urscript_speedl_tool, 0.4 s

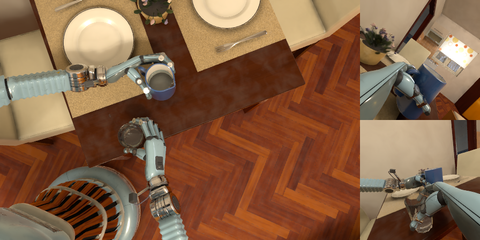R -147 1088 82, -75 61 26, 24 -12 96, 68, tips 17 45 129, 25 131 128, 6 129 128, -11 126 122, -28 129 106. L -61 1053 249, 71 23 -66, -69 5 -72, 88, tips 15 -38 129, 24 -142 128, 6 -143 128, -12 -142 122, -28 -142 106. Camera 1148, 0 99 12, 100 0 0

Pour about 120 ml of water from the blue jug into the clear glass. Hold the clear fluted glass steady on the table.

speedl(in_tool([0.000, 0.000, 0.000, 0.00, 0.00, 0.00]), a=5) # right
rq_move(129) # right
set_thumb([0.000, 0.000, 0.000]) # right
set_index([0.000, 0.000, 0.000]) # right
set_middle([0.000, 0.000, 0.000]) # right
set_ring([0.000, 0.000, 0.000]) # right
set_little([0.000, 0.000, 0.000]) # right
speedl(in_tool([-0.016, -0.051, 0.146, 0.21, -0.02, -0.06]), a=5) # left
rq_move(82) # left
set_thumb([0.002, 0.001, -0.001]) # left
set_index([0.000, 0.000, 0.000]) # left
set_middle([0.000, 0.000, 0.000]) # left
set_ring([0.000, 0.000, 0.000]) # left
set_little([0.000, 0.000, 0.000]) # left
